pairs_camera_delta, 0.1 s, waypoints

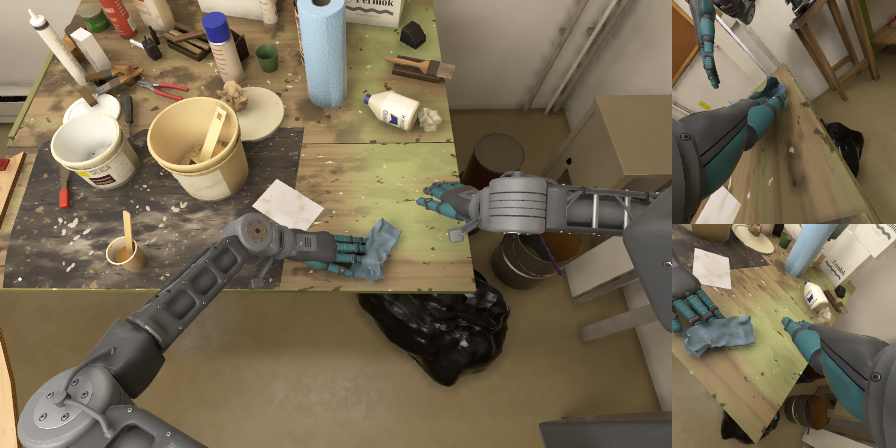R 217 17 753, 7 60 80, -25 -76 60, 29, tips 55 104 74, 27 143 97, 4 153 102, -18 145 98. L -20 87 875, 19 34 92, -98 14 15, 29, tips 56 -104 74, 27 -143 97, 4 -154 101, -17 -143 101. Base. Camera 1587, -4 -46 -89

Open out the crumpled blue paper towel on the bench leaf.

R: position x=+1 y=+8 z=-2 rotation rx=+0.8 ry=-1.2 rz=-2.3 grip=-1 thumb thumb_x=+0 thumb_y=+0 thumb_z=+0 index index_x=+0 index_y=+0 index_z=+0 middle middle_x=+0 middle_y=+0 middle_z=+0 ring ring_x=+0 ring_y=+0 ring_z=+0 | L: position x=-3 y=+6 z=+7 rotation rx=-1.0 ry=-3.1 rz=+0.2 grip=-15 thumb thumb_x=+0 thumb_y=+0 thumb_z=+0 index index_x=+1 index_y=+7 index_z=+6 middle middle_x=-2 middle_y=+16 middle_z=+15 ring ring_x=+0 ring_y=+1 ring_z=+0 | base forward=+0 left=+0 turn_left=+0.0
